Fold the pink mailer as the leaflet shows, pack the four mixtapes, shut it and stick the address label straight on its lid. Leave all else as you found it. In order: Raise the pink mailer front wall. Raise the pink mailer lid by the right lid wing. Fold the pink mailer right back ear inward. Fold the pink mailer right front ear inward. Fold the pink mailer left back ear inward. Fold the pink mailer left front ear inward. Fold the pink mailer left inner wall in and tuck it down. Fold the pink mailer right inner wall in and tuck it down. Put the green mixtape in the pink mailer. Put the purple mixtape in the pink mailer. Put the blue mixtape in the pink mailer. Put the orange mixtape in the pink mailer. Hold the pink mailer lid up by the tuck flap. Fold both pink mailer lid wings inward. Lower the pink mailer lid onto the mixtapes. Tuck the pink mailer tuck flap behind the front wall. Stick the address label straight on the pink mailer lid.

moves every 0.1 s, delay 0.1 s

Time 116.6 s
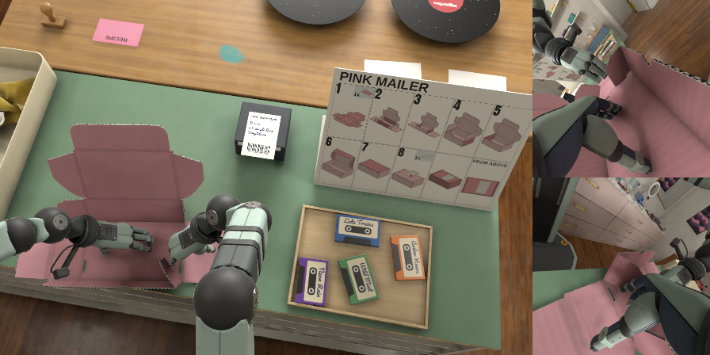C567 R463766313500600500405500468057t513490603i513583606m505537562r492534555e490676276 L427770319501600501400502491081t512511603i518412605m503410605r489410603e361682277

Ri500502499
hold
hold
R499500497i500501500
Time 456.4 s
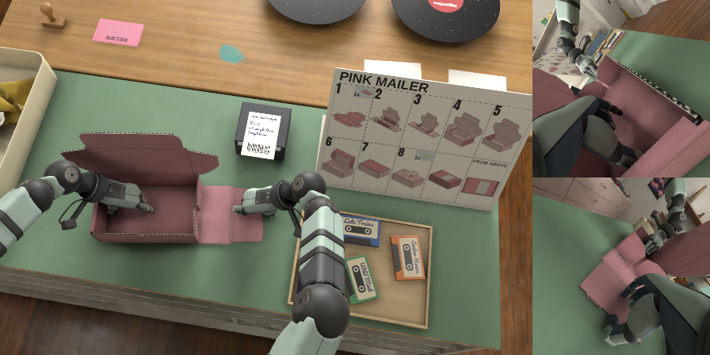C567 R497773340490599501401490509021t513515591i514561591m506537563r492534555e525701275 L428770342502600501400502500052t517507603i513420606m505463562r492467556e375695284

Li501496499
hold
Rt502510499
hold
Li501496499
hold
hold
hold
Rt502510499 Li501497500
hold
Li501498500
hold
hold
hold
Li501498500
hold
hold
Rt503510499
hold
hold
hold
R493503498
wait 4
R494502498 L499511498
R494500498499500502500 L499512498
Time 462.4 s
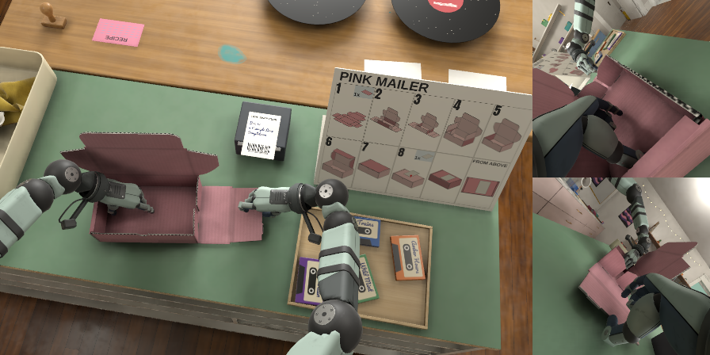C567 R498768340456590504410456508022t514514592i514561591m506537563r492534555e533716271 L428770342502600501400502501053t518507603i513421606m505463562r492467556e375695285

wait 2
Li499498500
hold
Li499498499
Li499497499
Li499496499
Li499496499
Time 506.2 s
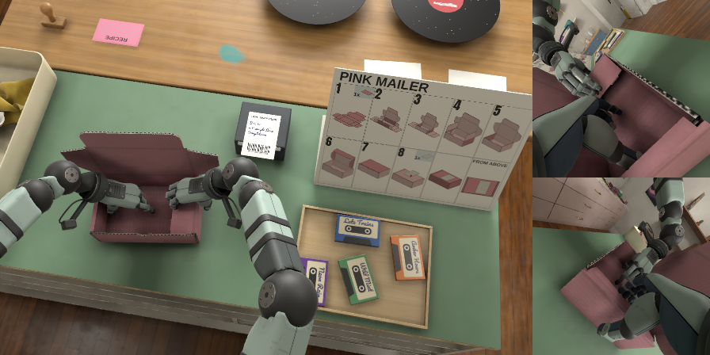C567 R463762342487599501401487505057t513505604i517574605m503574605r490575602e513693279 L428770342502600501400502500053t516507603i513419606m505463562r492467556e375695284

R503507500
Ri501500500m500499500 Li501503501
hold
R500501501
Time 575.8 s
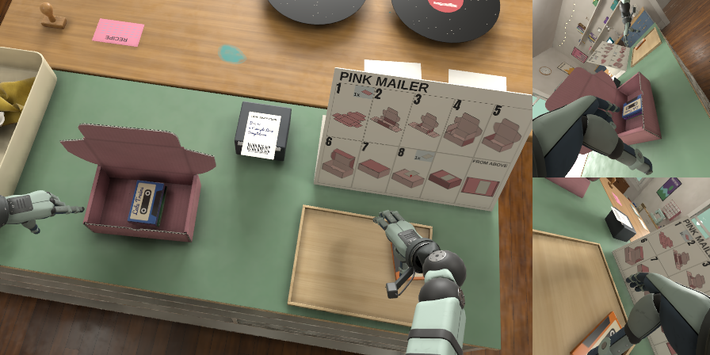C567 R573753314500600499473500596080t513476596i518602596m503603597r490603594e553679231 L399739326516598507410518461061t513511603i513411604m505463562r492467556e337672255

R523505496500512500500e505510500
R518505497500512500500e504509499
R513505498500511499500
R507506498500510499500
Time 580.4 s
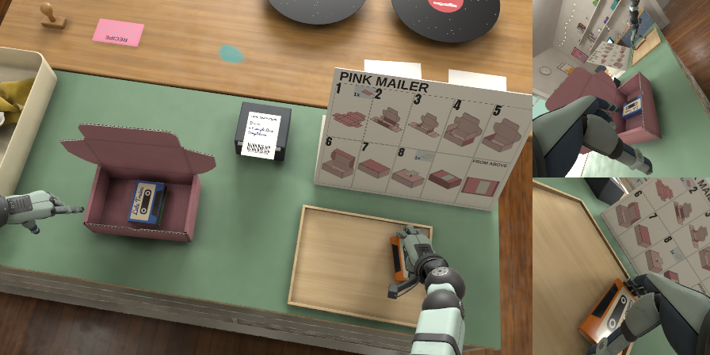C567 R582769314500600500497500600080t513480598i517594602m503592604r490591602e557689232 L399739326516598507410518461061t513511603i513411604m505463562r492467556e337673255

R499483497m501494501
R497477498t500507503i500494502m500499500r500499500
R492478499500496500500t500515505i500489503m500497500r500498501
R487481499500492500500t500501500i500499501m500499500r500499500
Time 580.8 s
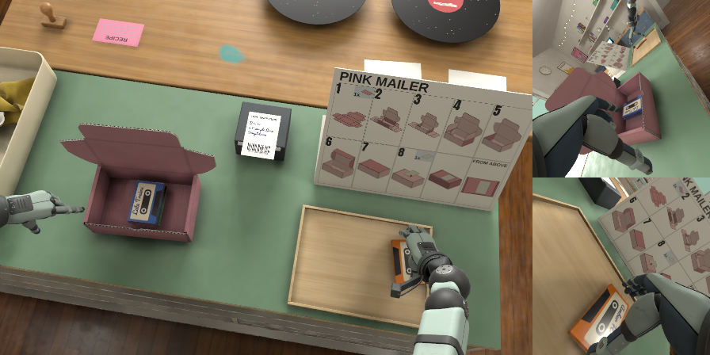C567 R581762313500600500495500600080t513486601i517588604m503587605r490590602e556684230 L399739326516598507410518461061t513511603i513411604m505463562r492467556e337672255

R480483501500489500500t500499500i500500501m500496500r500497500
R472484503500488500500t500499501i500498501m500495500r500495500
R462487503500487500500i500496501r500494500e495489500
R454487503500487500500t500504502i500497501m500495500r500494500e495488499
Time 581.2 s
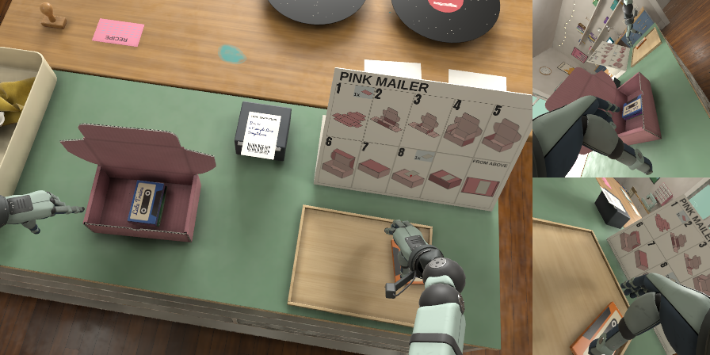C567 R570756315500600500478500598080t513487602i517585605m503582605r490585602e553679230 L399739327516598507410518461061t513511603i513411604m505463562r492467556e337672255

R448488504500487500500t500505502i500496500m500495500r500495500
R446488506500488500500t500505502i500495500m500495500r500494500
R445490507500488500500m500495500r500494500
R446492506500488500500t500503501i500496500m500495500r500495500
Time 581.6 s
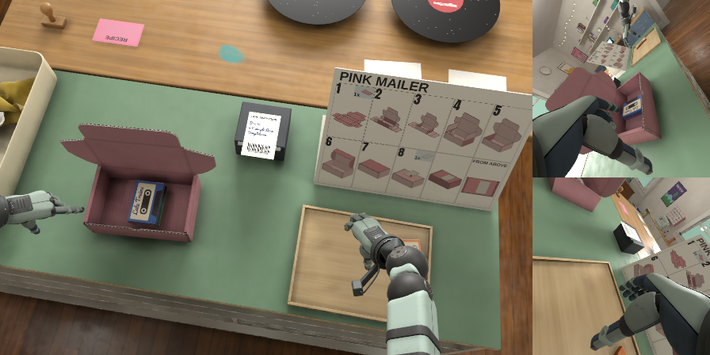C567 R547751317500600499461501592073t513492604i517580605m503576605r490578602e550673231 L399739326516598507410518461061t513511603i513411604m505463562r492467556e337672256

R448493506500488500500t500505500i500495500m500495500r500495500
R449494507500487500500t500505500m500495500r500495500
R454496507500487501500t500505500i500496500m500495500r500495500
R457497508500486501500t500504500i500495500m500495500r500495500
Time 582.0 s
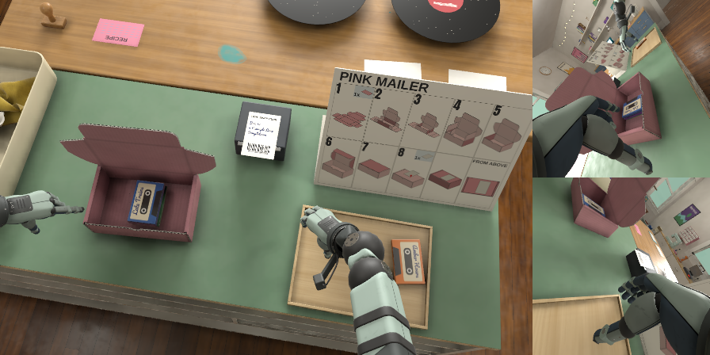C567 R526749321500600499444501583062t513498605i517575605m503570605r490572602e544669238 L399739326516598507410518461061t513511603i513411604m505463562r492467556e337672255

R459497509500485500500t500505500m500495500r500495500e488500521
R459497509501485500500t500505500i500495500m500495500r500495500
R458497510501485501500t500505500i500495500m500495500r500495500
R458497510500486501500t500505500i501495500m500495500r500495500
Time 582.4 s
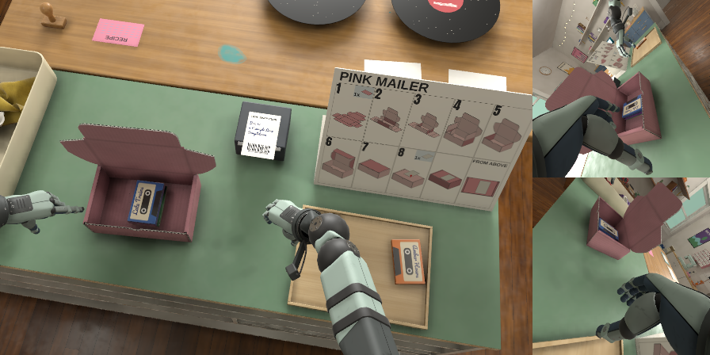C567 R508748325500600500427500569050t513503605i517569605m503564605r490566602e538668246 L399739326516598507410518461061t513511603i513411604m505463562r492467556e337672255

R458498509500486500500t500505500i501495500m500495500r500495500
R459499508500486500500t500505500i500495500m500495500r500495500
R459498508500485500500t500505500i500495500m500495500r500495500
R461497508501486500500t500505500i500495500m500495500r500495500
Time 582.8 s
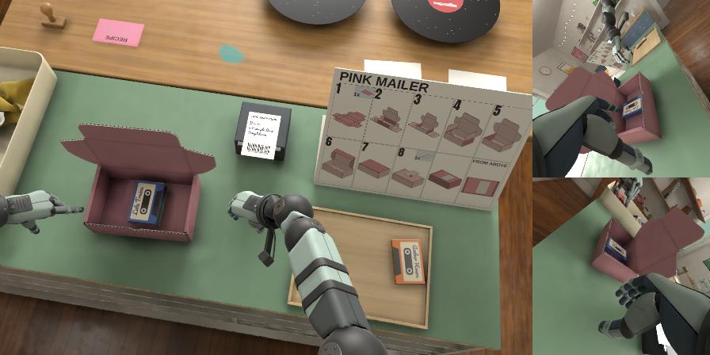C567 R490748329501600499414501551039t513509605i518563605m503558605r490560602e529668256 L399739326516598507410518461061t513511603i513411604m505463562r492467556e337672255

R461497507501486500500t500505500i500495500m500495500r500495500
R460498507500486501500t500506500i500495500m500495500r500495500
R461499508500487501500t500506500i500495500m500495500r500495500
R461500509500489500500t500506500i500495500m500495500r500495500
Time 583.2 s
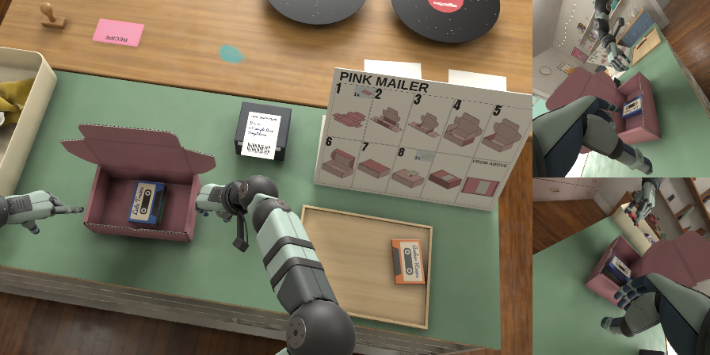C567 R473747333500600499406500533026t513516605i518557605m503552605r490553602e519670265 L399739326516598508410518461061t513511603i513411604m505463562r492467556e337672255

R460501509500491500500t500506500i500495500m500495500r500495500
R457501509500493500500t499506500i500494500m500494500r500495500
R457501510501495500500t499506500i500494500m500494500r500495500
R458501511501495500500t500506500i500494500m500495500r500495500
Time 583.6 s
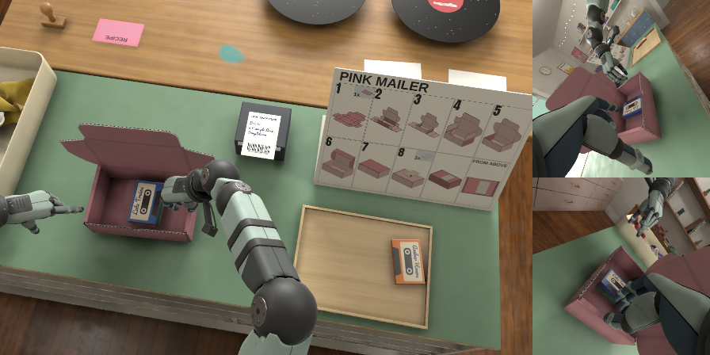C567 R455748338501600500402501522013t512522605i518551606m503545606r490547602e507674273 L399739327516598507410518461061t513511603i513411604m505463562r492467556e337672255

R463502511500495501500t500506500i500494500r500495500
R467502510500494501500t500506500i500494500
R474503507500495500500t500506500i500494500
R480506504501496500500t500506500
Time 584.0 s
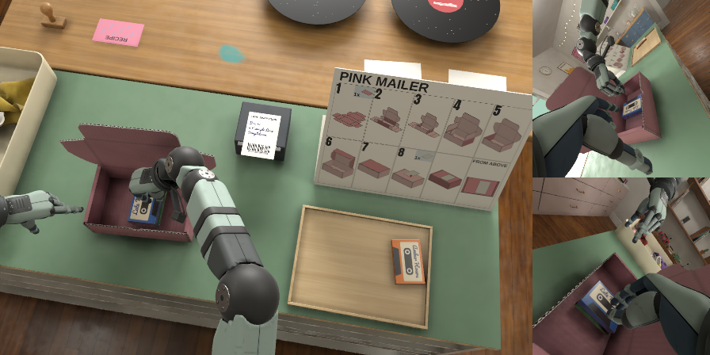C567 R440749342501600499401501514001t513529605i518544606m503542606r490543602e495681278 L399739327516598507410518461061t513511603i513411604m505463562r492467556e337672255

R486515503t500506500
R490523502t500505500
R496524501500500500500t501510496i499495498m500497498
R499519500t501511496
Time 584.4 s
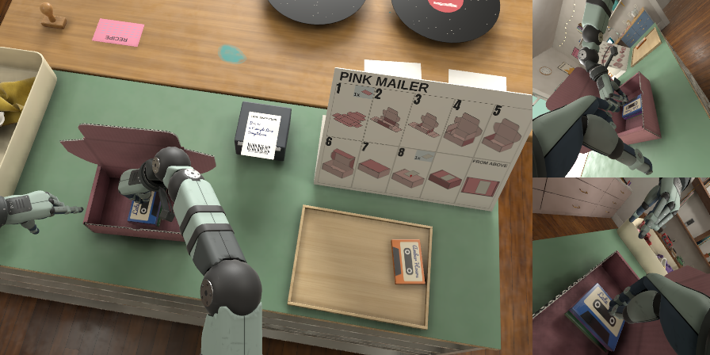C567 R436757344501600499401501512000t512534605i518541605m503542605r490542602e491688281 L399739326516598507410518461061t513511603i513411604m505463562r492467556e337672255

R501512500t502513494i499493497m500496498
R502506499t504522490i499488495m501495497
R502503499t504522490
hold
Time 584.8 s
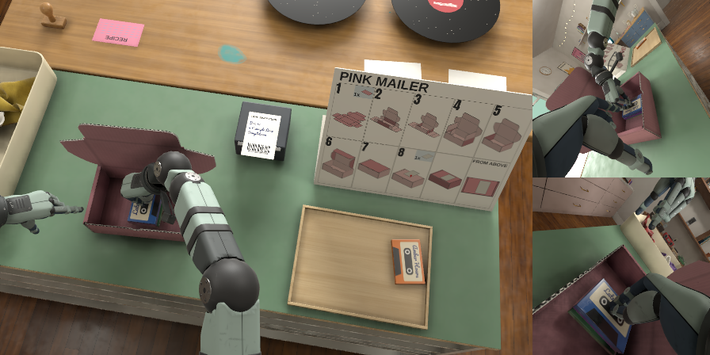C567 R436761344501600500401501512000t511536604i517539605m504541604r490542602e490690282 L399739326516598507410518461061t513511603i513411604m505463562r492467556e337672255

Rm500495497
hold
Rm500494497
hold
R502499498
R503499498
hold
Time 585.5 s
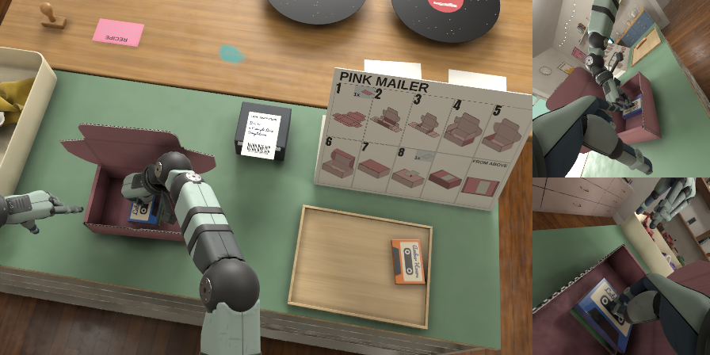C567 R436761344501600500401501512000t511537603i517540605m504541605r490542602e491690282 L399739326517598507410518461061t513511603i513411604m505463562r492467556e337672255

hold
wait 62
R500491497t504519491i499489495m500495497
R500482495500501500500t503508497i500500499m500504501r499508502
R504475494500506500500t502482503i502524504m499525503r498526503
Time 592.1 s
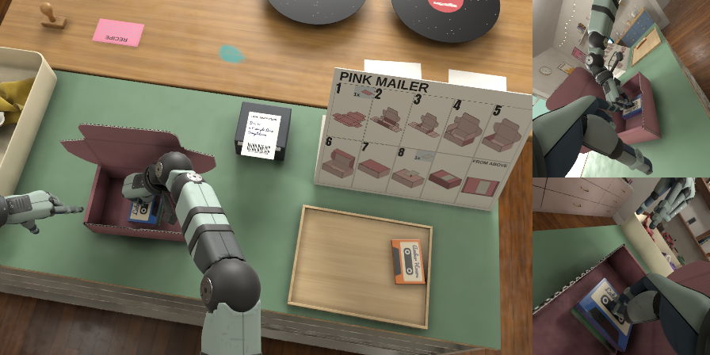C567 R436759344501600500401501512000t511537603i518540605m503541605r490543602e491687281 L399739327516598507410518461061t513511603i513411604m505463562r492467556e337672255

R509474493500512500500t501461502i500536502m500534502r500535501
R515478492500516500500t501459501i500536500m500534500e520477488
R521484491500517500500i499524497m501520498e523479487
R526490491500517500500m500511498r500510498
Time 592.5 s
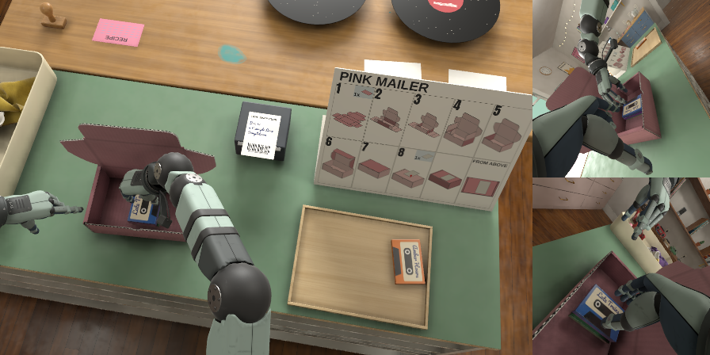C567 R440750341501600499405501530061t512503606i518576607m503576607r489576604e499676275 L399739326517598507410518461061t513511603i513411604m505463562r492467556e337672255

R529493491500517500500
R532495491500518500500r500504499
R535496490500518500500
R536496490500518500500
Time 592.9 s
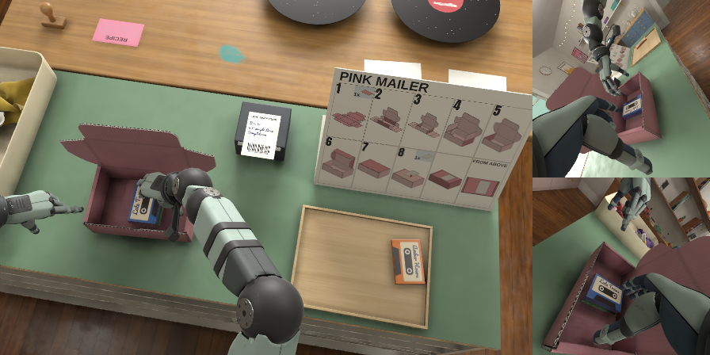C567 R453747338500600499416501554075t512495605i518583605m503583606r489584603e509669268 L399739326517598507410518461061t513511603i513411604m505463562r492467556e337672255

R537497491500517500500
R536498492500517500500
R535499492500517500500
R533499492500517500500
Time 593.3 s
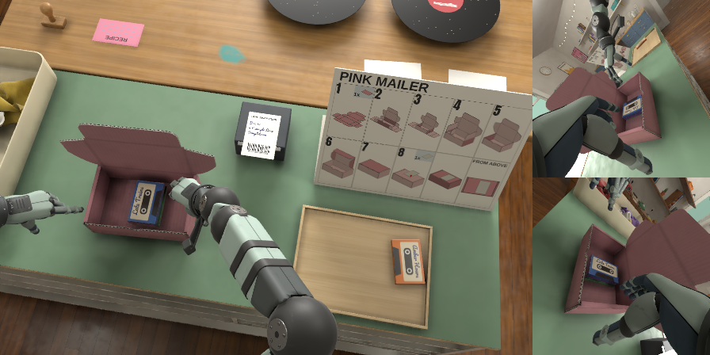C567 R468746334500600500432500574075t512495605i518583605m503583605r489583602e519665261 L399739326516598507410518461061t513511603i513411604m505463562r492467556e337672255

R532499492500518500500
R532499492500518500500
R531500492500518500500e514499488
R531500493500517499500e512500490
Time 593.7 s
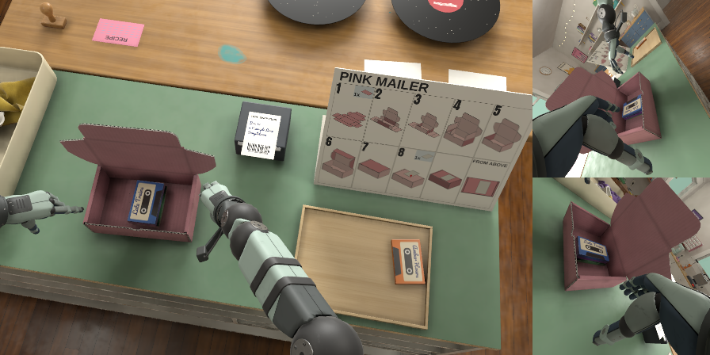C567 R482746331499600500454500589075t512495605i518583605m503583605r489583602e525663254 L399739326516598507410518461061t513511603i513411604m505463562r492467556e337672255

R530500494500517499500
R530500494500518500500
R529501494500517500500
R530501494500517500500
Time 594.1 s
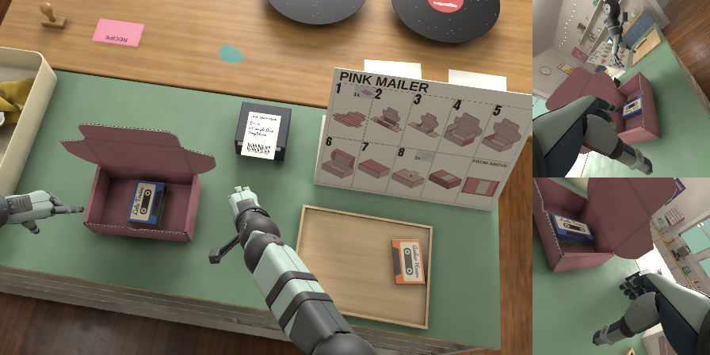C567 R495747329499600500479500598075t512495605i518583605m503583605r489583602e530663250 L399739326516598507410518461061t513511603i513411604m505463562r492467556e337672255

R530502494500517500500
R530502493500518500500
R530501493500518499500
R528500492500517499500
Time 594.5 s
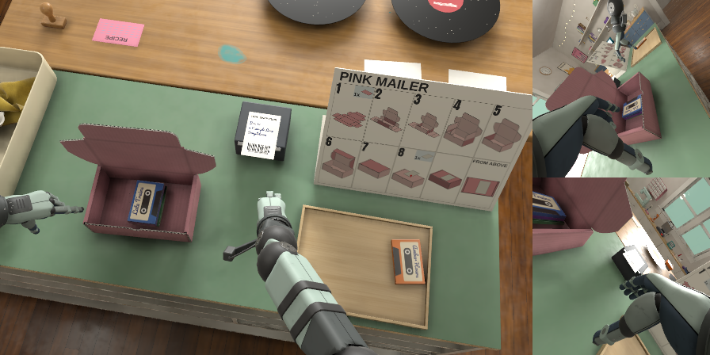C567 R508748326499600500505500600075t512495605i518583605m503583605r489583602e532662246 L399739326516598507410518461061t513511603i513411604m505463562r492467556e337672255

R528501491500517500500
R528500491500518500500
R528500492500518500500
R528501494500517500500
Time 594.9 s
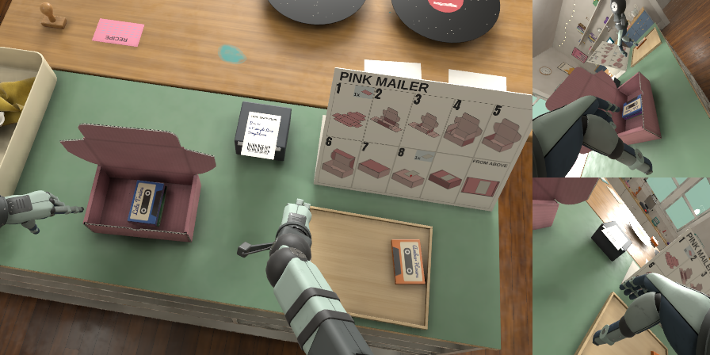C567 R520748323499600500530500595075t512495605i518583605m503583605r489583602e533662244 L399739326516598507410518461061t513511603i513411604m505463562r492467556e337672255

R529502495500517500500
R530501494500518499500
R530501493500518499500e502504503
R532501493500517500500
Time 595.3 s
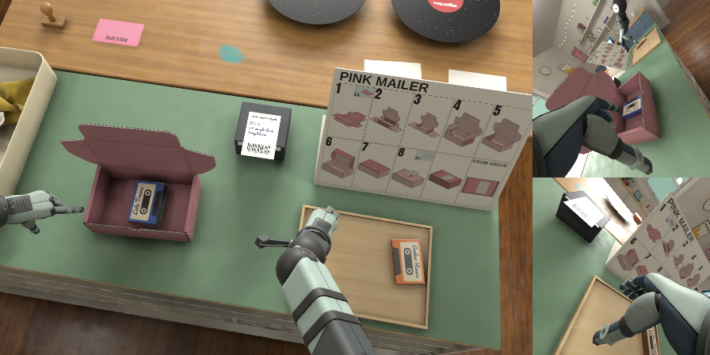C567 R534749321500600500556500583075t512495605i518583605m503583605r489583602e534662244 L399739327516598507410518461061t513511603i513411604m505463562r492467556e337672255

R535502493500518500500
R536503493500518500500
R536504493500517500500
R538504492500517500500
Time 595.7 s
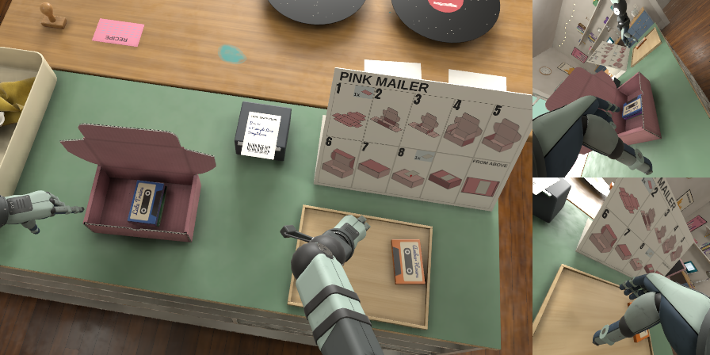C567 R547750318499600500574501568075t512495605i518583605m503583605r489583602e536665244 L399739326516598507410518461061t513511603i513411604m505463562r492467556e337672255

R539504492500518499500
R538504492500518499500
R537505492500517500500
R535506493500517500500
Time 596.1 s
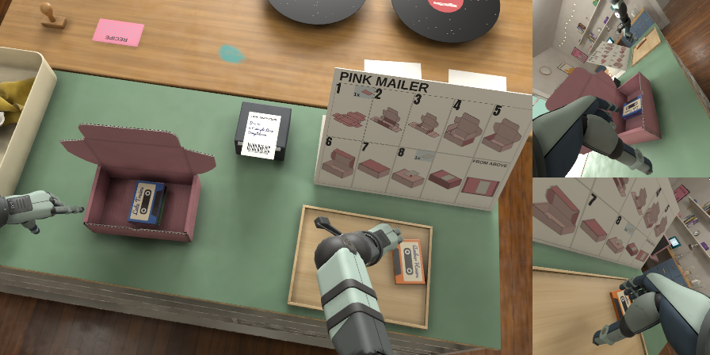C567 R564752315500600500589500546075t512495605i518583605m503583605r489583602e538668247 L399739326516598507410518461061t513511603i513411604m505463562r492467556e337672255

R533507493500518500500
R529507494500518499500
R524507496500517499500
R518507497500517500500
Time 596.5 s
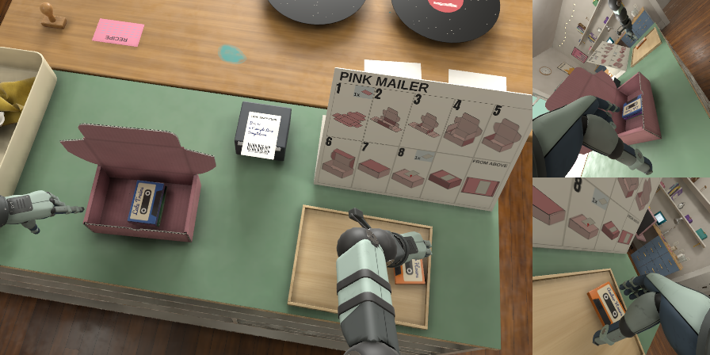C567 R577756313499600500598501522075t512495605i518583605m503583605r489583602e538673252 L399739326516598508410518461061t513511603i513411604m505463562r492467556e337672255

R512508498500517500500
R506510499500513499500
R501513500500508499500
R499513499
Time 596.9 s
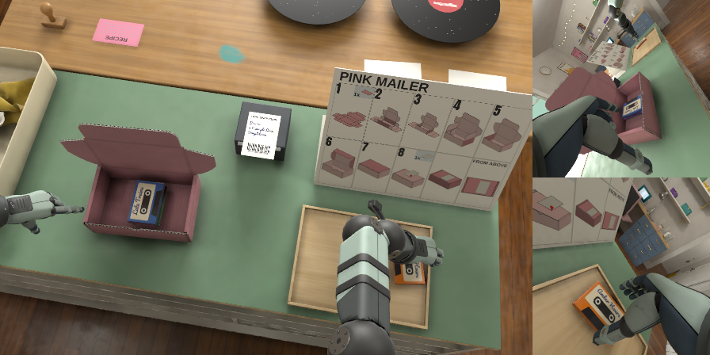C567 R582760313500600500600500500075t512495605i518583605m503583605r489583602e535679259 L399739327516598507410518461061t513511603i513411604m505463562r492467556e337672255

R500512499
hold
R500502499
hold
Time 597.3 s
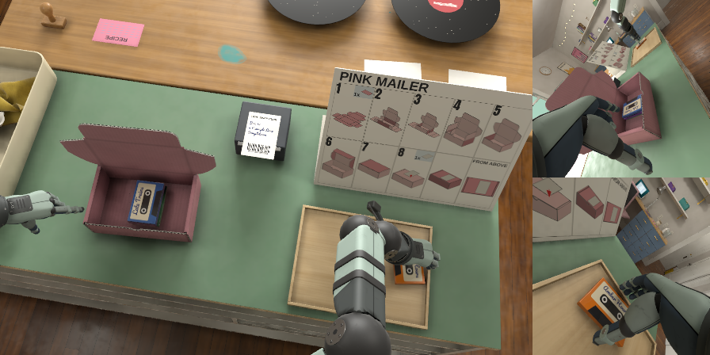C567 R582764313500600500600500499075t512495605i518583605m503583605r489583602e536680260 L399739326516598507410518461061t513511603i513411604m505463562r492467556e337672255

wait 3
R499499499
R498499499
hold
hold
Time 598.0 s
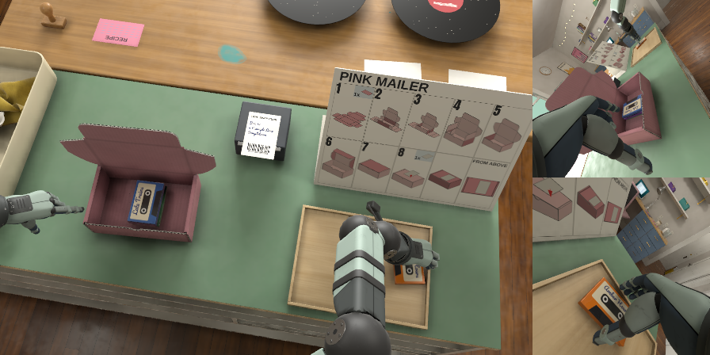C567 R582764313500600500600500499075t512495605i518583605m503583605r489583602e535680260 L399739326516598507410518461061t513511603i513411604m505463562r492467556e337672255

hold
R500501499
R500504499
R499506498
R498506498
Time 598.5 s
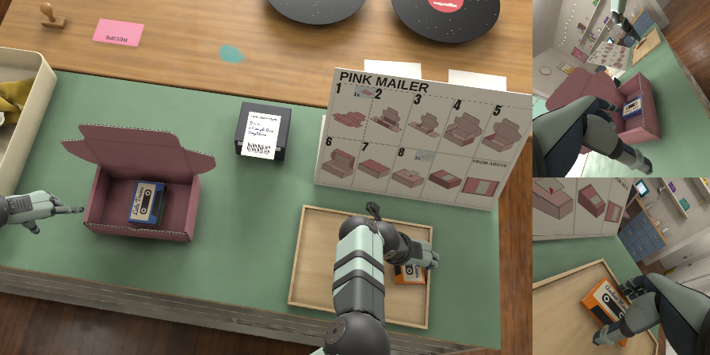C567 R582766313500600500600500499075t512495605i518583605m503583605r489583602e536681260 L399739326516598507410518461061t513511603i513411604m505463562r492467556e337672255

R496505498
R493504499
R493504499
R495504500
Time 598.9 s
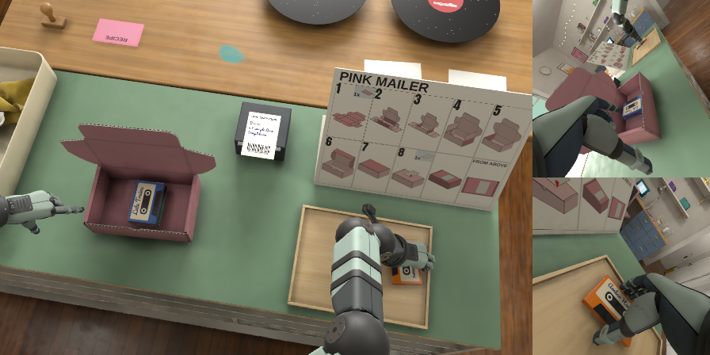C567 R580768313500600500600500499076t512495605i518584605m503584605r489583602e535682261 L399739326516598507410518461061t513511603i513411604m505463562r492467556e337672255

hold
hold
hold
Rt500501500i500498500m500499500r500499500
Rt500505500i500495500m500495500r500496500
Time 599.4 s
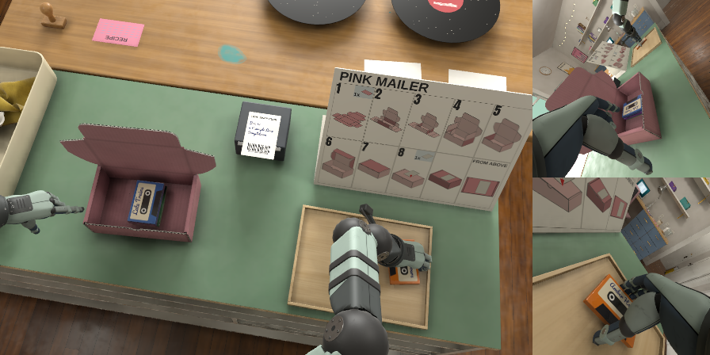C567 R579769313500600500600500499075t512495605i518583605m503584605r489583602e535682261 L399739326516598507410518461061t513511603i513411604m505463562r492467556e337672255

Ri500495500
Rt500504500i500495500m500495500r500496500
Rt500504500i500495500m500495500r500496500
Rt500504500i500495500m500495500r500496500
